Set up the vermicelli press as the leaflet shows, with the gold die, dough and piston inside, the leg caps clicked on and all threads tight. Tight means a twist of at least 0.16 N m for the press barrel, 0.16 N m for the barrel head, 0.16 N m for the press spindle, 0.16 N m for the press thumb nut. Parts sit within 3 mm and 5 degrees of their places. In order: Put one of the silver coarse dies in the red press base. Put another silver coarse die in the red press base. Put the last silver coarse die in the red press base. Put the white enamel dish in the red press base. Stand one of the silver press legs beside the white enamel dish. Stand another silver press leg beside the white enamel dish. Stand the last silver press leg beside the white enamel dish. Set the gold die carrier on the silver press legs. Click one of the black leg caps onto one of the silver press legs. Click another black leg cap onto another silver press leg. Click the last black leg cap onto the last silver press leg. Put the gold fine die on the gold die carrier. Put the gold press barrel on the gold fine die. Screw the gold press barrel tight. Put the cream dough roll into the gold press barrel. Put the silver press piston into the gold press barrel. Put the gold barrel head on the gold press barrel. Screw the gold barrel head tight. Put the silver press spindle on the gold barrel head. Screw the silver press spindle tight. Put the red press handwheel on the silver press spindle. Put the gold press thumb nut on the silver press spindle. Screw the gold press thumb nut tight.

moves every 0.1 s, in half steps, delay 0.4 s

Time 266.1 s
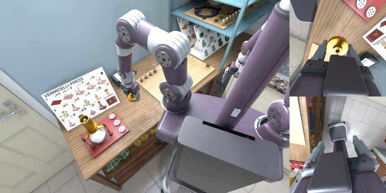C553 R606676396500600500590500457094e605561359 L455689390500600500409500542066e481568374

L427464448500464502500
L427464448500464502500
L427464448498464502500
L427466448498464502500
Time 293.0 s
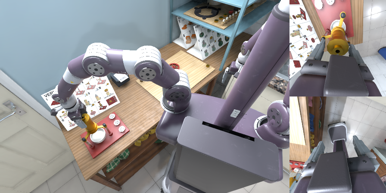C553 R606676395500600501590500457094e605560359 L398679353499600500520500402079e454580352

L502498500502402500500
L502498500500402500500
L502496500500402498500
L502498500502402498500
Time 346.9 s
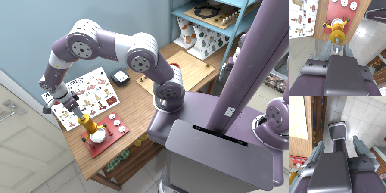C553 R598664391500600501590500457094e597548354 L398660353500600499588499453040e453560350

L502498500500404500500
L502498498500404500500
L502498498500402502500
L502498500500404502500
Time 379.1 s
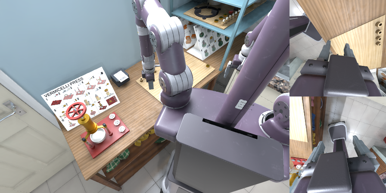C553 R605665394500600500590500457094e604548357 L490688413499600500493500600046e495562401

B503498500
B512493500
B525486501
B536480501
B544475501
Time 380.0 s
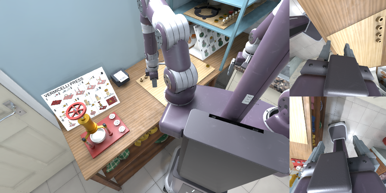C553 R619664404501600501590500457094e618549368 L503688423500600500493500600046e509562411

B531483501
B519489501
hold
hold
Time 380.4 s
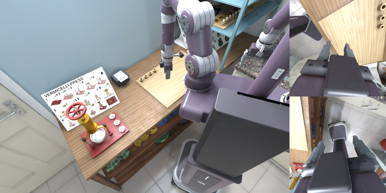C553 R639665419500600500590500457094e637548381 L523688437499600500493500600046e528562425

hold
hold
hold
hold
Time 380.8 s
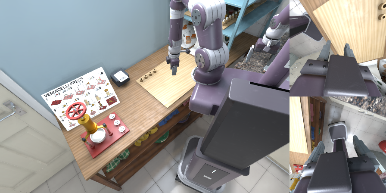C553 R643665421500600500590500457094e641548384 L528688440499600500492500600046e532562428

hold
hold
hold
L510502503500514500500
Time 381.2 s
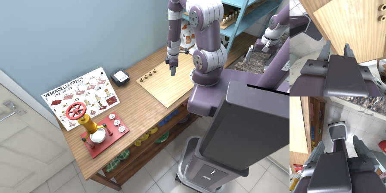C553 R643665421500600500590500457094e641549384 L527688440500600500492500600046e533562428

L523506512500528500500
L528510517500534500500
L529510515500534500500
L529510515502536500500
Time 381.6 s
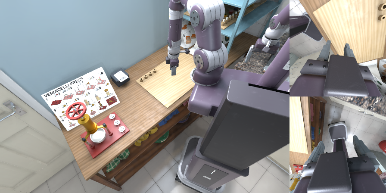C553 R642664421500600500590500457094e641548384 L527688440500600500494500600046e533562428

L527510513502536500500
L527510513500536500500
L529510515500536500500
L529510515500536500500
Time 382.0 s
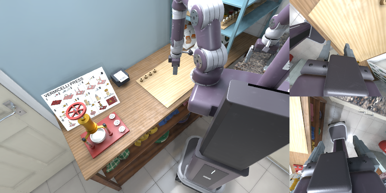C553 R643665421500600500590500457094e641549384 L533690444499600500519500598046e538564432

L529510515500536500500
L529510513500536498500
L529510513502536498500
L527512513502536498500
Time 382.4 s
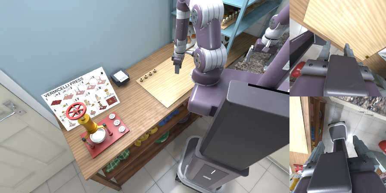C553 R643665421500600500590500457094e641549384 L539693448499600500546500589046e542567436

L527510515500536500500
L529510515500536500500
L529510515502536500500
L527510513502534500500
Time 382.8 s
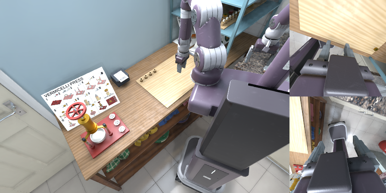C553 R643665421500600500590500457094e641548384 L545695452500600500568500573046e547569441

L527510513500534500500
L527510515500536500500
L529510515500536498500
L529510515500536498500
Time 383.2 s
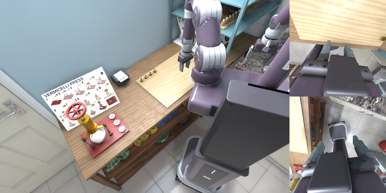C553 R643665421500600500590500457094e641548384 L551698456499600501586500551046e552572444

Re500500504 L527510515500536498500e520514504
L527508515500536498500e518512502
L529508515500536498500e520512504
L529510515502534500500e522514504
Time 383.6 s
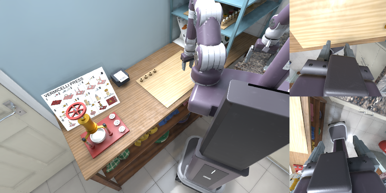C553 R643665421500600500590500457094e641548384 L556701459499600500596501526046e557575448

L530512517504530500500
L547516531506524499500
L562524541510522497500
L575528550514522497500
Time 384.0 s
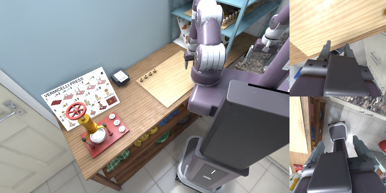C553 R643665421500600500590500457094e641548384 L562703463500600500600500499046e562578449

L583530557516524498500
L586532559517528496500
L588534558517530494500
L588532558515528492500
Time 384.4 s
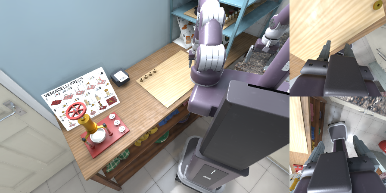C553 R643665421500600500590500457094e641548384 L573708471501600505598500480046e571585450

L587532557515526492500
L585536555515526492500
L575538550515524492500
L555536534511516493500
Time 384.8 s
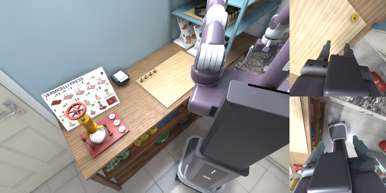C553 R643665421500600500590500457094e641548384 L592716484507599515591500460046e581596450

L530530519
L513516509502502498500
hold
L500498498502500498500
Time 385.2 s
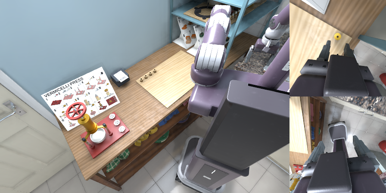C553 R643665421500600500590500457094e641548384 L608725495515596522583500444046e586610449

hold
hold
L494504503
L487514507
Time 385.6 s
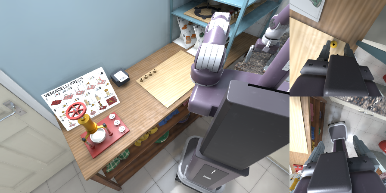C553 R643665421500600500590500457094e641548384 L611728497517596523581500442046e587614449

L487524509
L489530505
L492524501
L496518500
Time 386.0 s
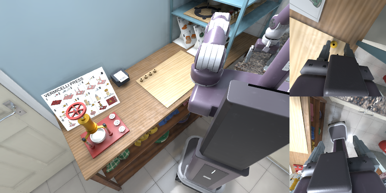C553 R643665421500600500590500457094e641548384 L610729497517596524582500442046e585616449

hold
hold
L500496498
L500498496502500500470
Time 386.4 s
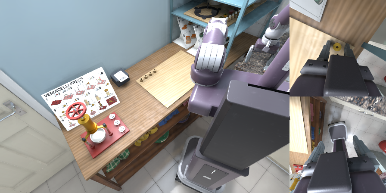C553 R643665421500600500590500457094e641548384 L608736499517596524582500442046e584622449

hold
L500498498500500500500
hold
hold
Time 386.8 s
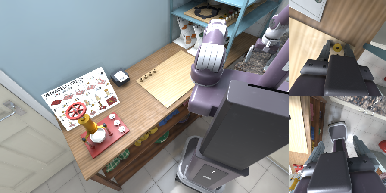C553 R643665421500600500590500457094e641548384 L608736499517596524582500442046e584623449

hold
L494480495500498500500
L487462491500496500500
L468450477500488500500
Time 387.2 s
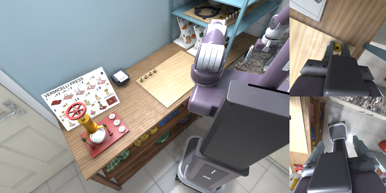C553 R643665421500600500590500457094e641548384 L609736499517596524582500442028e584623449

L446442460500478500500
L427444448500474500500
L418452441498472500500
L416458439498468502500
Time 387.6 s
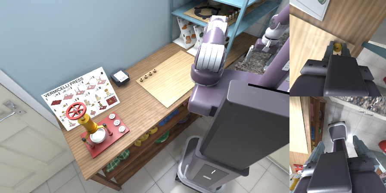C553 R643665421500600500590500457094e641548384 L605730497516595525584500446028e583614450

L416458441498468502500
L416460441498472502500
L416460441498476502500
L418460441500478502500
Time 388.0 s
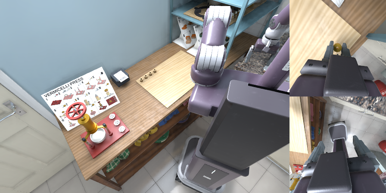C553 R643665421500600500590500457094e641548384 L589719486511595528594500465028e574601441

L418460441500478500500
L418460441498476500500
L421460444498476502500
L438470455498480502500
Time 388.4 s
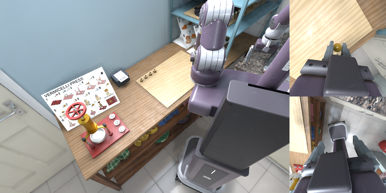C553 R643665421500600500590500457094e641549384 L571710475505595530599500483028e563592428

L459480470500486502500
L470484477500488502500
L470484477498488502500
L470484479498488502500
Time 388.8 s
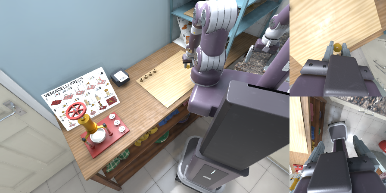C553 R643665421500600500590500457094e641549384 L554701463501595530600499501028e555584417

L457478469500484502500
L436468455500476500500
L423462446500470500500e470462465
Re500500502 L421460444500468502500e468454483
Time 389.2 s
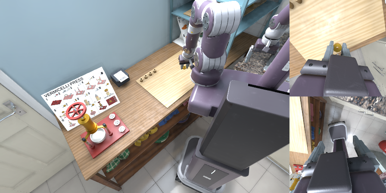C553 R643665421500600500590500457094e641549384 L548698459498596529600500508028e552580414

Re500502496 L435468451500472502500e470456501
Re501502494 L448472462500476500500e469460509
L470484477500486500500e477474512
L485496488500494500500e490496503
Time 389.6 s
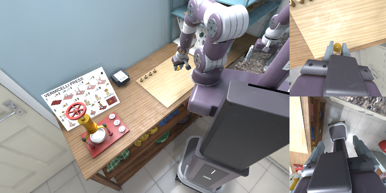C553 R643665421500600500590500457094e641548385 L532691449491596528596500529028e546573406

Le496500500
L498498496
hold
hold
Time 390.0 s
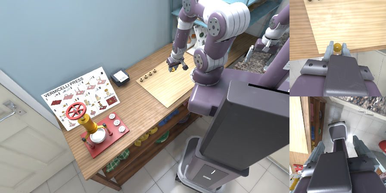C553 R643665421500600500590500457094e641548385 L526688445489596527592500538028e542567407

B497501500
B489506500
B478512499
B467518499
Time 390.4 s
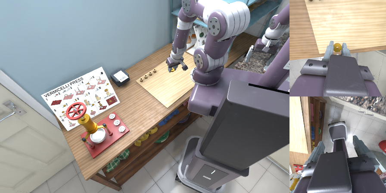C553 R643665421500600500590500457094e641548385 L526688445489596527592500539028e542567407

B458524499
B451527499
B447529499
B446530499
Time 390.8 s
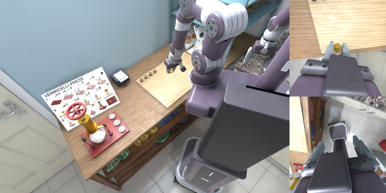C553 R633665414500600500590500457094e633548378 L517688438488596527592500538028e534567401

B448529499
B452526500
B458523500
B468518499
